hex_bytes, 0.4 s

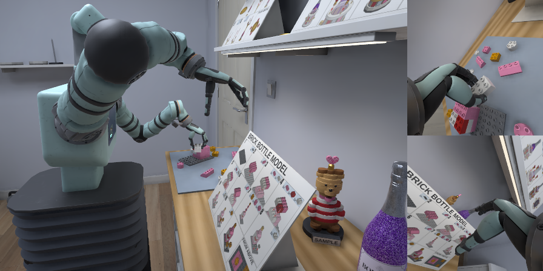R 55 121 642, 21 95 -23, 97 -23 -7, 81, tips 13 -10 103, 18 89 104, 3 89 105. L -33 391 1121, -1 100 0, -100 -1 0, 27, tips 13 -19 104, 17 -59 105, 3 -59 105. Base. Camera 504, 0 29 96, 100 2 0

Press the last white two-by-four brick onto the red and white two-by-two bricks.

800800800800800800000800800800800800800800800800687803745812805B2DD97800800800800800800800800800800800800
